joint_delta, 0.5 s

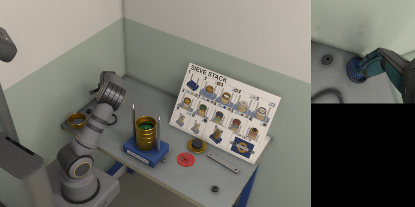R joints 19 40 53 100 -27 23 -14, 499 257 54, 0 0 -100, 59 81 0, 6, tips 13 29 104, 18 49 105, 3 47 105. Torso joints 427. Base. Camera -506 -713 1207, 63 42 -65, 56 -83 1

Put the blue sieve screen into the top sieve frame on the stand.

R887368754616621577425494t500511496i499493497m500497498 B500500500
